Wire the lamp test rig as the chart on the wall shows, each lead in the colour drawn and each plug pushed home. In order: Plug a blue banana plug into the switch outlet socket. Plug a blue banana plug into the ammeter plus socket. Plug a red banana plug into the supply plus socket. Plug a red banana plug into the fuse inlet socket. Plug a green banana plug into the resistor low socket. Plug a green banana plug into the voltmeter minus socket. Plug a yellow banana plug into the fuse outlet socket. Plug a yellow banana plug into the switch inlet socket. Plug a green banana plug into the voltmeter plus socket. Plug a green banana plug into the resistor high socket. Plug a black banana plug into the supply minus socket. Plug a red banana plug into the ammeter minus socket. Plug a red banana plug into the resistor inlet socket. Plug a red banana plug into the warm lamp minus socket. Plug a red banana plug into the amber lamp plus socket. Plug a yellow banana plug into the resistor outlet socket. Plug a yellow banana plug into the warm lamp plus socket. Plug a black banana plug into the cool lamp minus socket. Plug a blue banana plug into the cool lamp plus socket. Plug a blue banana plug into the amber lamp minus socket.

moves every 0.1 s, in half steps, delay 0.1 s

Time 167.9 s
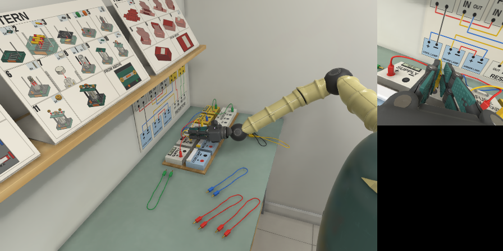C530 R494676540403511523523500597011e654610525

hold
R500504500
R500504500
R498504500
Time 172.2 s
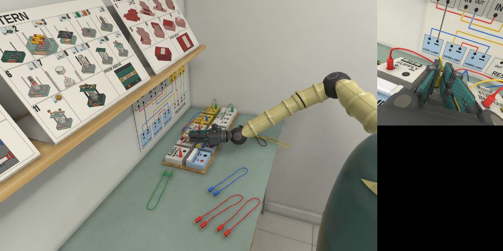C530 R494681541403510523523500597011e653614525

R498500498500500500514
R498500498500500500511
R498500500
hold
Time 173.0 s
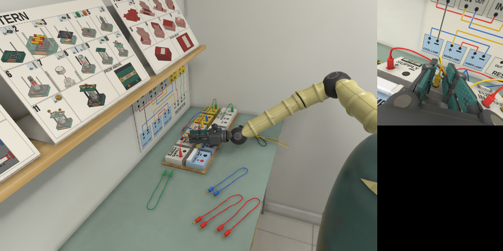C530 R494681541403511523523500597022e653614525

R537484490500500498500
R553476486499500492500
R559466486497500486508e561452492
R545454487496498482500e545436487
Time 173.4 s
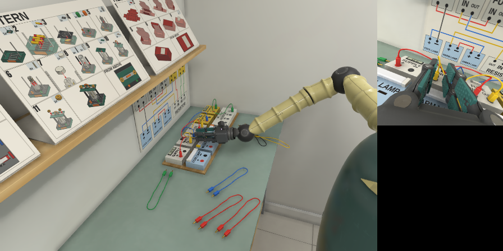C530 R504677539404515524524500597022e661609524

R529448489496498478500e522410484
R517446492494500477506
R512446495494500477500
R508448497495500476500e476380466
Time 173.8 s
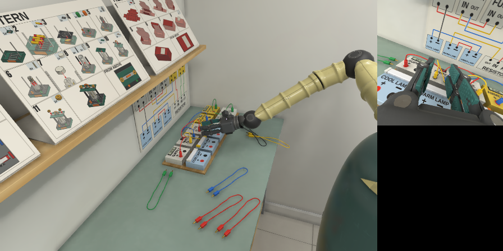C530 R510666537407530522523500597036e667590521

R502458498496500478500e468388463
R500470498496500480500e462406466
R500482500497500488500e471436475
Re485470488
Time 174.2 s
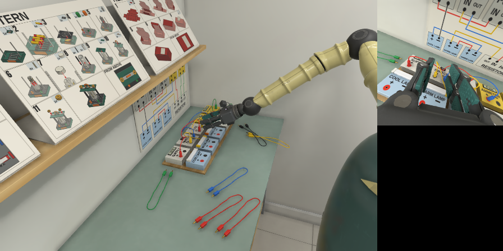C530 R511658536412543521523500597036e662568514

R500500502500500498500
R498500502
hold
hold
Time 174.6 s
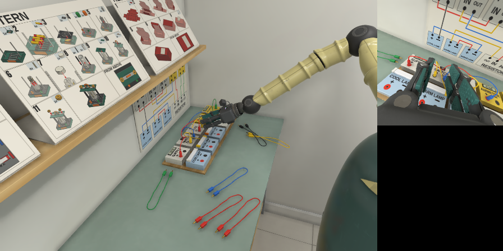C530 R511658537413544521523500597036e660565512

hold
hold
R498498500
R494496499502500502500
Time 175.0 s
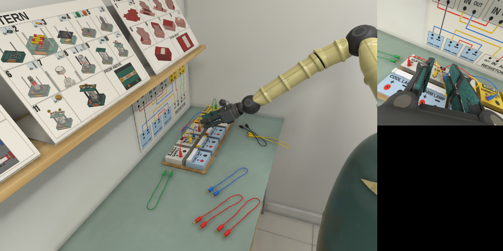C530 R511658537413544521523500597036e660564512

R492494499504498502500
R490494501504498502500
R488492501506498503500
R486490501506498503500e490500501
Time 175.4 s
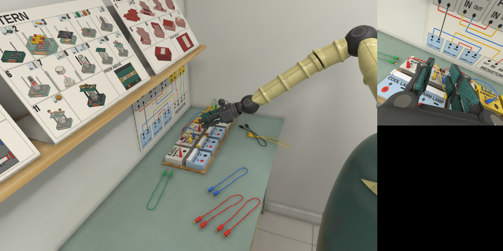C530 R509657537412543521522498598036e659565513

R484490500506496503500e488498499
R480488498509496505500e488502501
R478486498509496507500e488504503
R478482498509494507500e486502501
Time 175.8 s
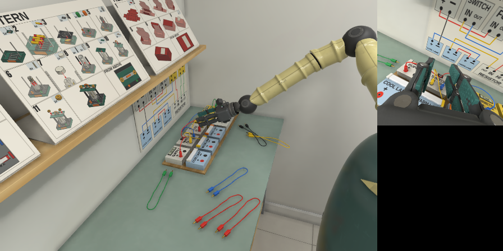C530 R505654537410537521519492598036e656565513

R476482497509494507500e486504501
R473480495511494509500e484508504
R471478493511492509500e482506504
R469478489511490509500e480504502
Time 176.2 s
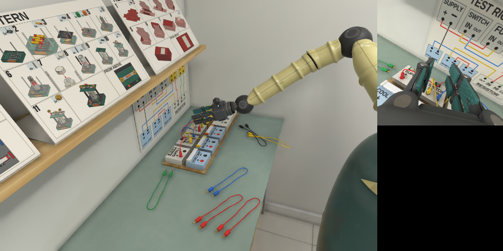C530 R499649536407530518515486598036e653566513

R466478485511488511500e480506502
R466476483511488513500e480508502
R466474479511488513500e480508502
R465474474511486511500e478508502
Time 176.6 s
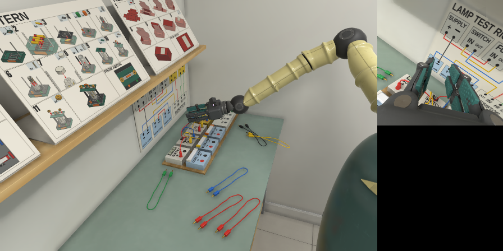C530 R492644533403521512507478597036e648567514

R463474470511484511500e476508503
R464476466511482513500e474510503
R463478458509478513500e474510503
R465478451509476511500e472510503
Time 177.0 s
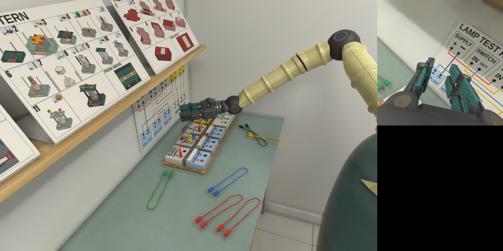C530 R483639525401512499496470595036e642569514

R466478447507476511500e472508501
R468482441505476512500e472512501
R469484435505472510500e470514501
R471488431505470508500e468512501
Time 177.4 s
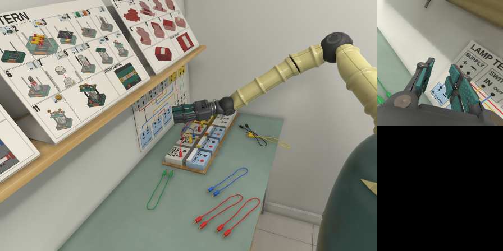C530 R477635514401505484483465592036e637570514

R474490426505470506500e468510499
R480496424504468504500e468510497
R484500421504466502500e466512498
R488506423504466500500e466512498
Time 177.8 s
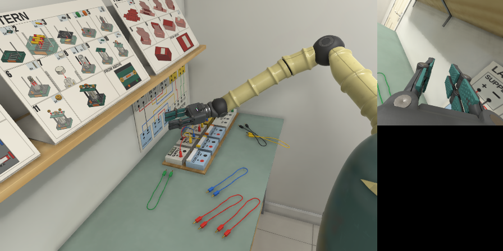C530 R472634495409503458460461583036e629573514

R492512422506464497500e466512498
R496516424507464493500e466514498
R498522426507466491500e466516498
R503526429509466489500e463514496
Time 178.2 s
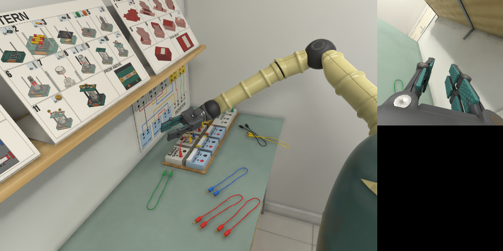C530 R471637480422508438441459570036e623575513

R507532435511466487500e463512494
R510536439510468485500e463514494
R510540445512470483500e465516494
R513542450514470482500e465516494
